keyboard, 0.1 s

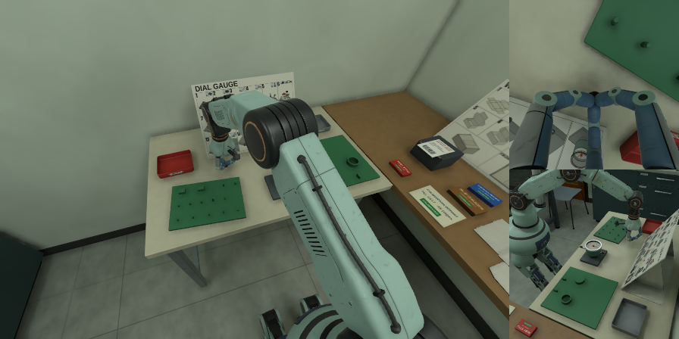R -121 621 547, 0 100 0, -98 0 -20, 3, tips 0 -8 133, 9 5 133, -8 5 133. Base. Head -17 50. Camera 649, 0 77 64, 100 0 0

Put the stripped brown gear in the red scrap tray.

> r1 x3
